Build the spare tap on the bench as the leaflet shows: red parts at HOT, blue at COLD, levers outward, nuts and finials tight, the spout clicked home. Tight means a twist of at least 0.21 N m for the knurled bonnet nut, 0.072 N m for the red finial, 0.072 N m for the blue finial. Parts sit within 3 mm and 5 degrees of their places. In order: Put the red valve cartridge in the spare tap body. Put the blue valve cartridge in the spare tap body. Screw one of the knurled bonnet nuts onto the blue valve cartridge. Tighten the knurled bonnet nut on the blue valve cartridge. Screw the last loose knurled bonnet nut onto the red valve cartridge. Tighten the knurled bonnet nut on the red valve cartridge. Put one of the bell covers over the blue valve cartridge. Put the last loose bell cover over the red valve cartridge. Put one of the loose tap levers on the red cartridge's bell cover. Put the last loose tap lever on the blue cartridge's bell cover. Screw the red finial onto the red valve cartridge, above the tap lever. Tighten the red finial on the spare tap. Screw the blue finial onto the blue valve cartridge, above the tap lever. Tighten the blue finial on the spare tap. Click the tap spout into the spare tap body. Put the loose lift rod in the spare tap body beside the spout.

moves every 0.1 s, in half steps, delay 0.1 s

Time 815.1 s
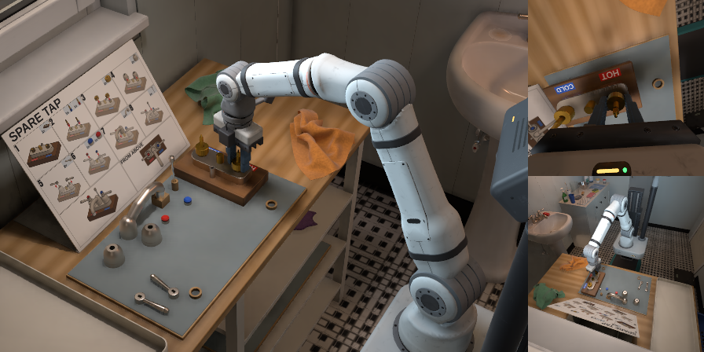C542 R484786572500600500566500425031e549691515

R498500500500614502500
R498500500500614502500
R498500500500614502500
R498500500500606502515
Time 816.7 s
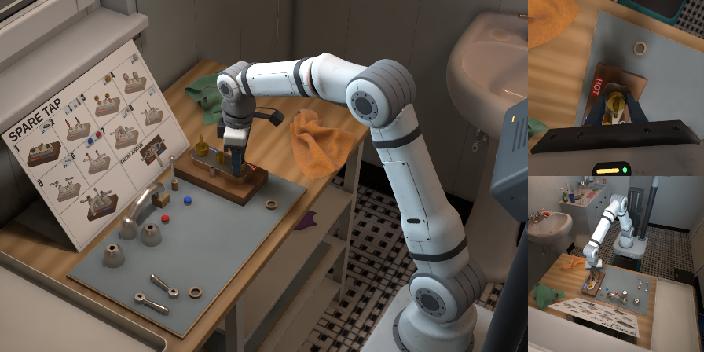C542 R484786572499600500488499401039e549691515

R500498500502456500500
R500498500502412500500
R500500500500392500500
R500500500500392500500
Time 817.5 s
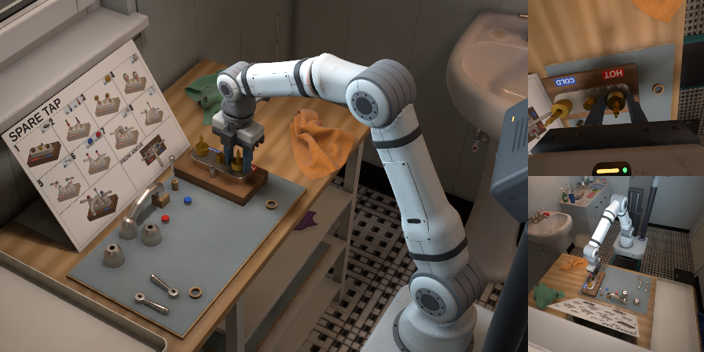C542 R484786572499600500587501450039e549691514

R500500500500390500500
R500500500502390500500
R500498500502392500500
R500500500502392500500
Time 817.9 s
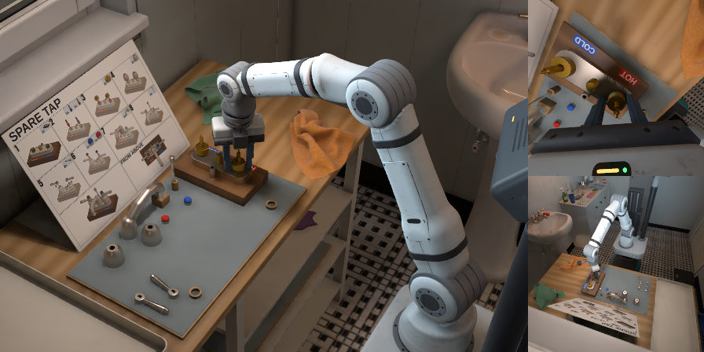C542 R484786572499600500596501527039e549691515

R500500500500392500500
R502500500500390498500
R502498500502390498500
R500498500502390500500
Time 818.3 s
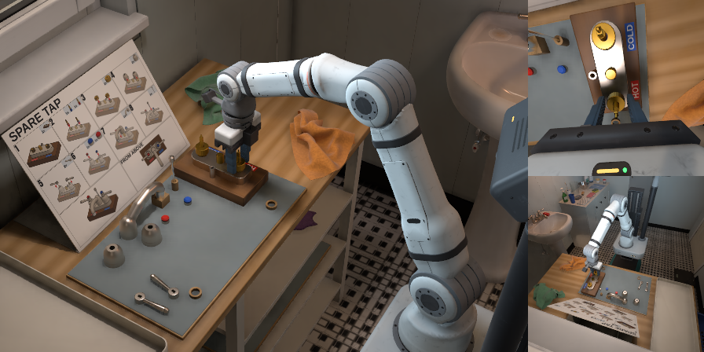C542 R484786572499600500549501587039e549691515

R500500500500392500500
R500500500500392500500
R500500500500392500500
R500500500502390500500
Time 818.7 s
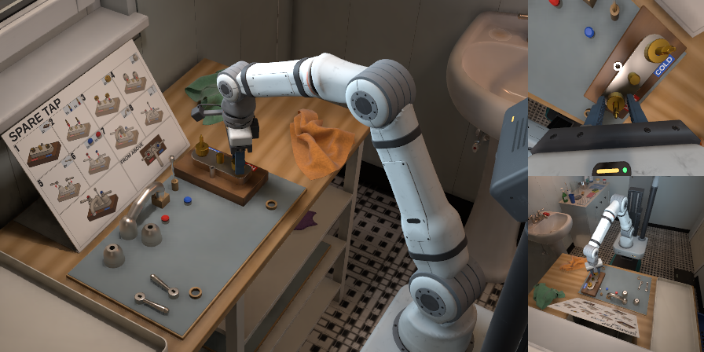C542 R484786572499600500474500596039e549691515

R500500500502390500500
R500498498500398500500
R500498500500436500500
R500500502500474500500
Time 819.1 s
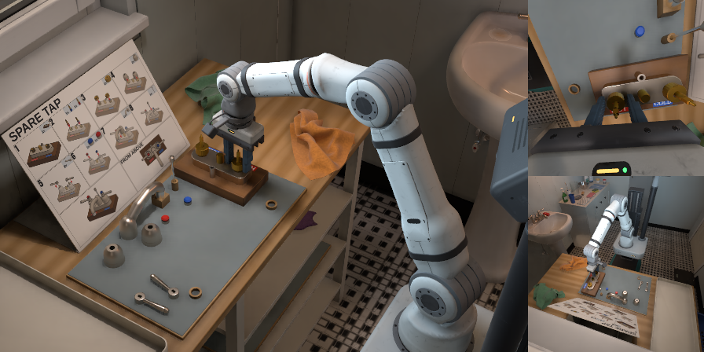C542 R484786572499600500416500554039e549691515

hold
R500500500500500500480
hold
hold
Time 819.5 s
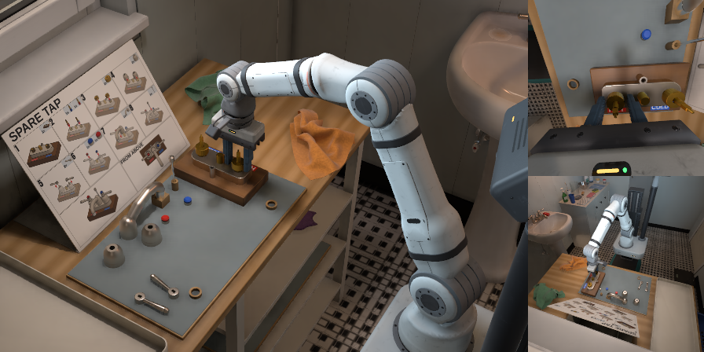C542 R484786572499600500413500549039e549691515

hold
hold
hold
R500500500500508500500
R500500500500546500500
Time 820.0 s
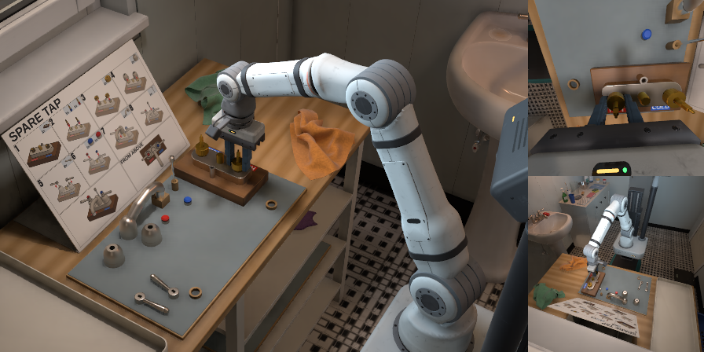C542 R484786572499600500413500549031e549691515

R500500500500588500500
R500500500500608500500
R500500500500612500500
R500500500500614500500
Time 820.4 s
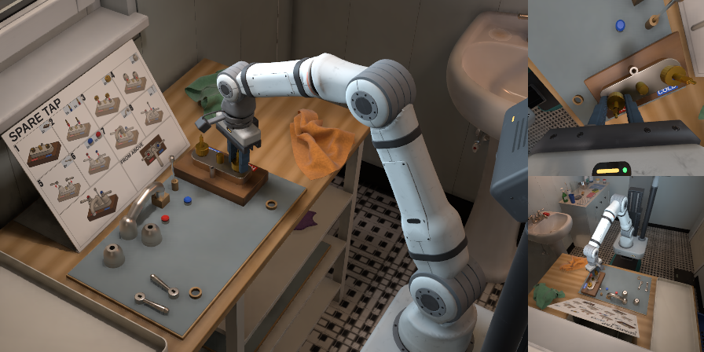C542 R484786572499600500449500586031e549691515

R498500500500614502500
R498500500500614502500
R498500500500614502500
R500500500498612500500
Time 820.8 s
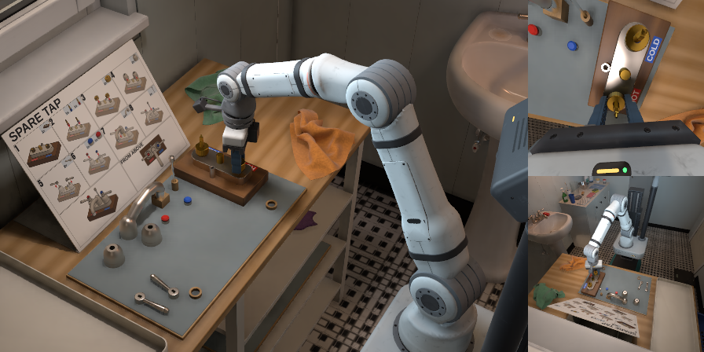C542 R484786572499600500528500596031e549691515

R500500500498612500500
R500500500498614502500
R500500500500614502500
R500500500498614502500
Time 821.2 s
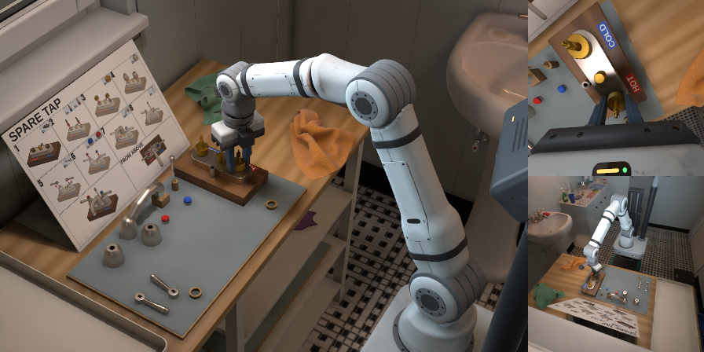C542 R484786572499600500589500546031e549691515

R500500500498614500500
R500500500498614500500
R500500500500614502500
R498500500500614502500
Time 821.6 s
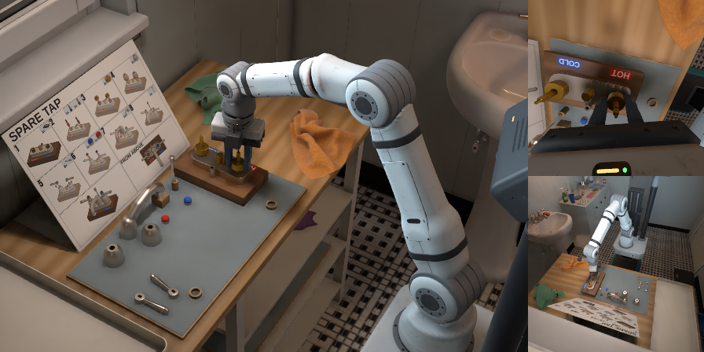C542 R484786572499600500594500467030e549691515

R498500500500610502500
R498500500500590502500
R498500500500570502500
R498500500500560502500
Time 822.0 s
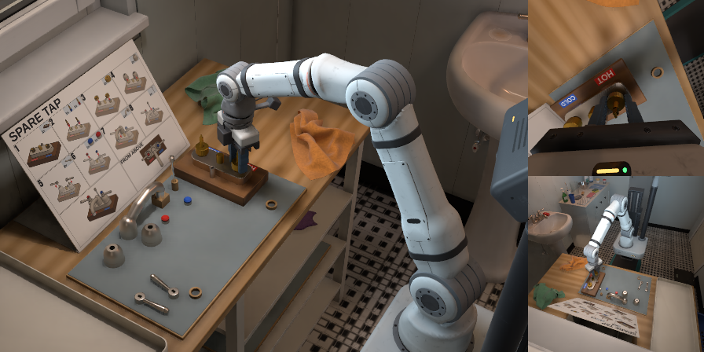C542 R484786572500600500541500409030e549691515

R498500500500560502500
R500500500500560500500
R500500500500558500500
R500500500500538500500
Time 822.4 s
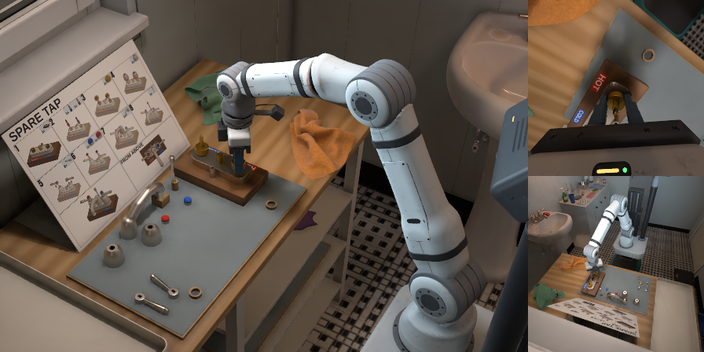C542 R484786572499600500502500400031e549691515

R500500500500518500500
hold
hold
R500500500500502500515
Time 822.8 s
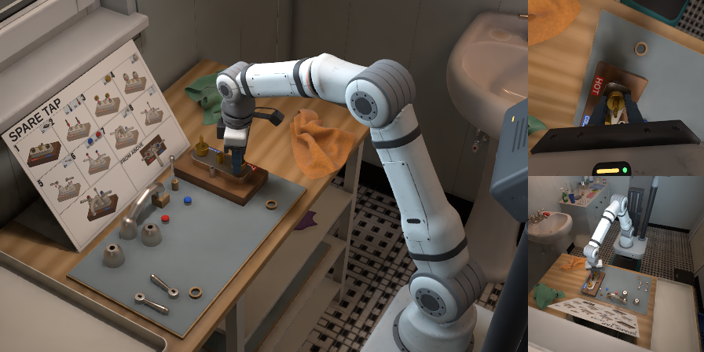C542 R484786572499600500490500400031e549691515

R500500500500502500509
hold
hold
R502498500500494500500
R502498500500454500500
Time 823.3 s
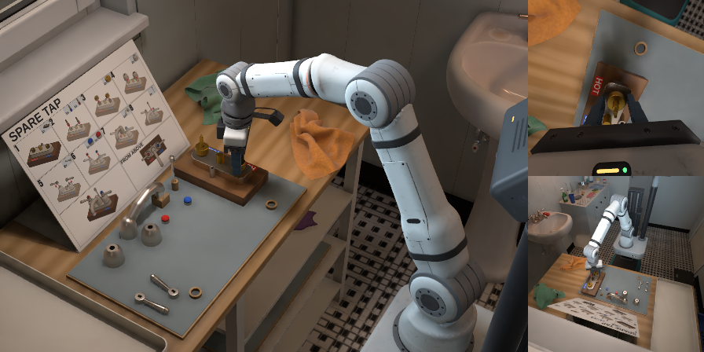C542 R484786572499600500490500401040e549691515

R500496500500420500500
R500478500500436500500
R498456498500470500523
R489438487502480496500
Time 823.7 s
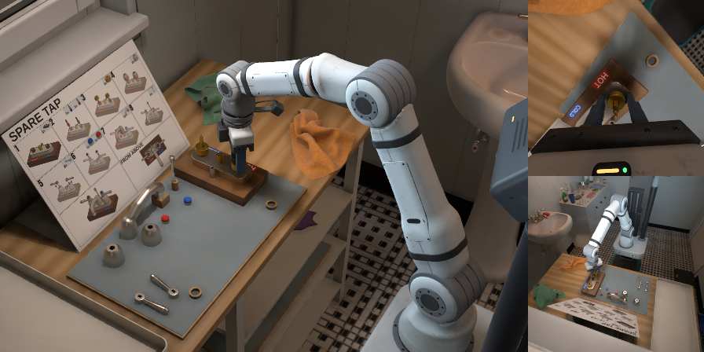C542 R484784572499600500528500404040e549691514

R474434472503472492500
R455446457505466488500
R445460447507464488500
R438478440507462488500
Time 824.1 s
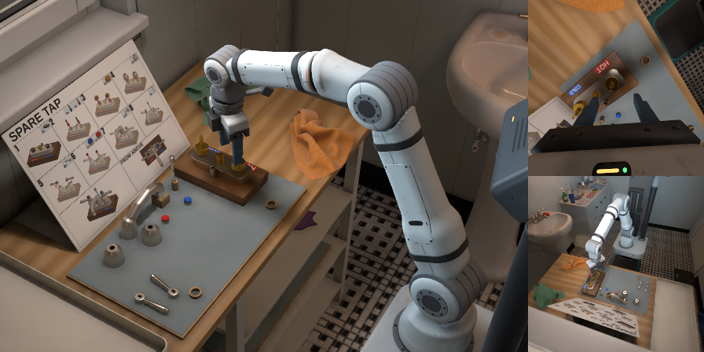C542 R479772567504600502546500411063e548690510

R438486438507462490500
R436492438509462489500
R434496440509462489500
R434502438509462491500
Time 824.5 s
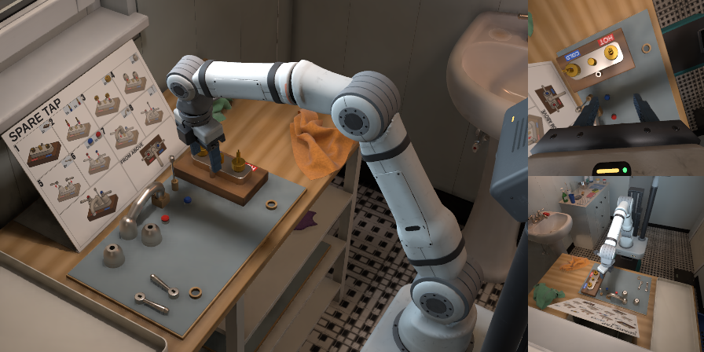C542 R466768554511599511569500427063e541692505

R434504440510462493500
R434506440512462493500
R432510440512462493500
R432514440512462495500
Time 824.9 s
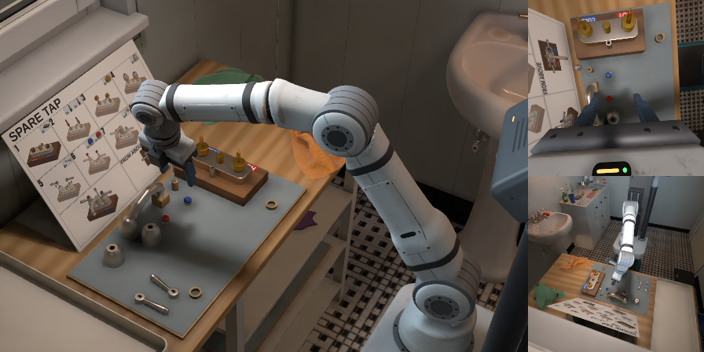C542 R452769542512597521586500449063e532696499

R434516440512462495500
R434518440514462497500
R432522442514462497500
R434528442514462499500
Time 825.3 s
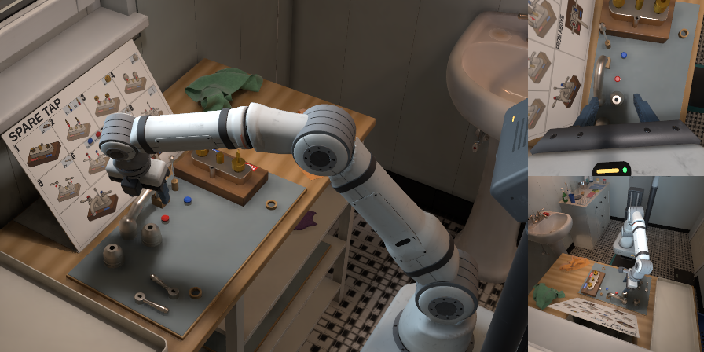C542 R438772529509594533597500474063e523701493

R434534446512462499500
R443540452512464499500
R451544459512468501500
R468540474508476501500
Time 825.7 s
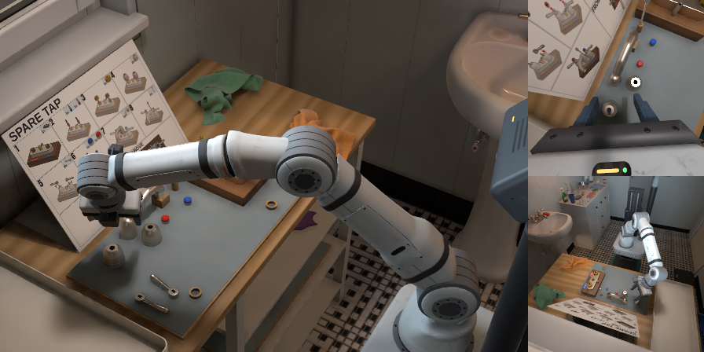C542 R424779518500590543600500501063e516707486

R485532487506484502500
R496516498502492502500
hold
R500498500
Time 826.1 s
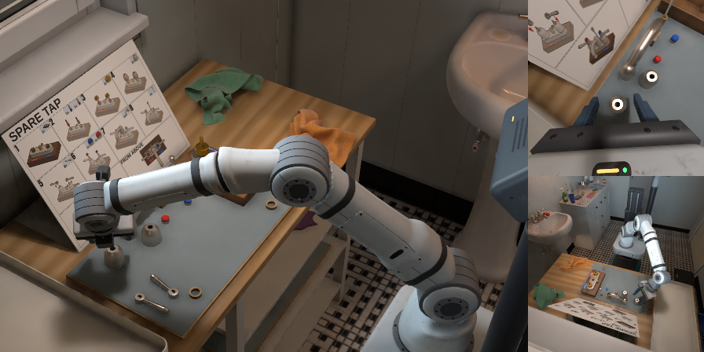C542 R420786514493588547599500514063e514709483

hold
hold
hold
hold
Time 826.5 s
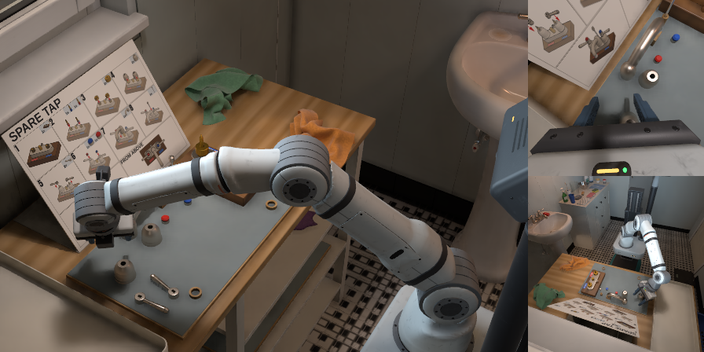C542 R420786514493588546599500514063e514708483

R509500487500492500500
R520500473500484500500
R531498456500474500500
R537500448500470500500
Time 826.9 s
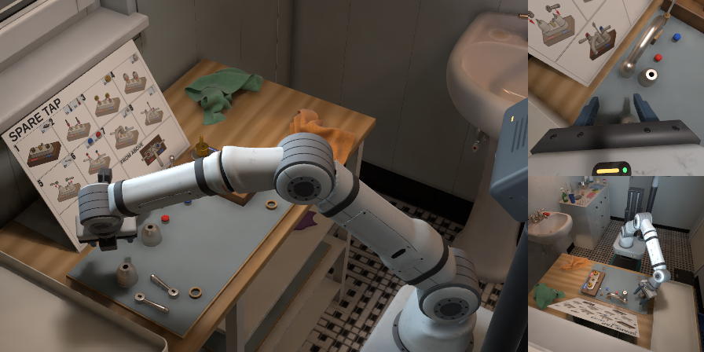C542 R422786512491588546598500519063e517706482

R531502454500474498500
R522500469498484498500
R509502487498492498500
hold
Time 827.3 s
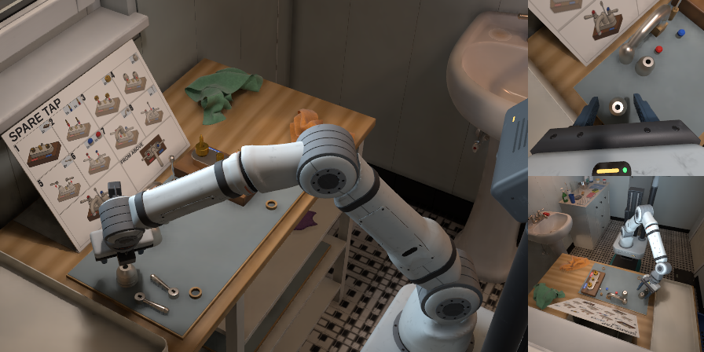C542 R428786503483588543593500536063e524699479

R500500500500500500500
hold
hold
R502508494
R503518490
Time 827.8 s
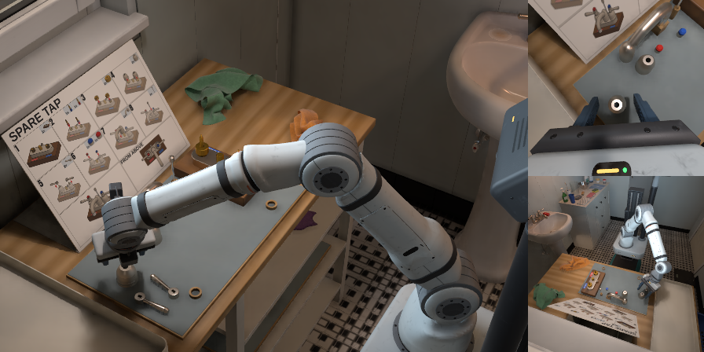C542 R428786502483589543593500537063e525698479

R503534490500498500500
R502544496
R500544498
R500536500
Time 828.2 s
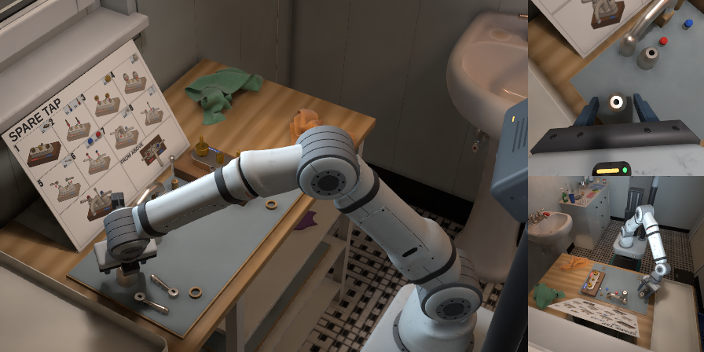C542 R429792501482589543592500538063e523700478

R500524500
R500516500
hold
R500502500
